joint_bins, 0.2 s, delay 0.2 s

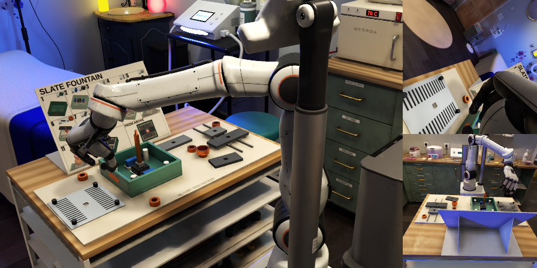R joints -37 -2 106 -55 57 18, 567 233 131, 14 -32 -94, 96 28 5, 13, tips 24 41 154, 25 89 156, 9 61 105, -14 58 93, -30 55 85. Torso joints 350. Base. Camera -448 727 740, 68 -59 -43, -67 -74 -5

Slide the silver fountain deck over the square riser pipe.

120 138 118 119 148 154 22 128 128 128 128 128 128 128 128 128 128 128 128 128 128 128 128 128 128 128
